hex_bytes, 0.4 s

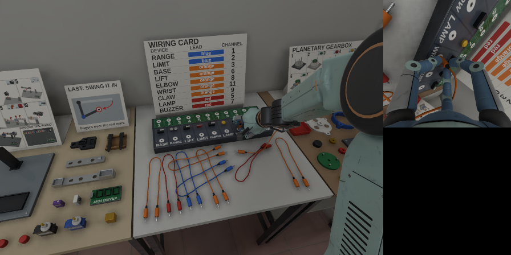R 200 531 535, -24 76 60, -18 -64 74, 15, tips 0 -21 147, 11 6 144, -11 6 144. Base. Camera 598, 0 72 70, 100 0 0

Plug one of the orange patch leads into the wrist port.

80F8197B6800800800C7C8007F27F27E87EF7F07E2810804800800800
